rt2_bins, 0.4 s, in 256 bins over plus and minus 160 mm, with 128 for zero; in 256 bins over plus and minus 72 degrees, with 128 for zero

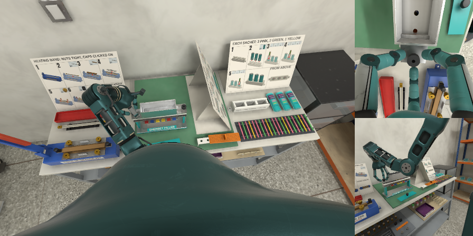R 501 155 165, -1 -16 -99, -90 43 -6, 34, tips 0 -26 152, 22 12 152, -22 13 152. Base. Head -7 62. Camera 93 -7 824, 47 -6 -88, -12 -99 0

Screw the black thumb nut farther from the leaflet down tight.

0 128 128 128 127 128 129 218 128 136 128 121 124 128 135 124 128 128 128 128 128 128
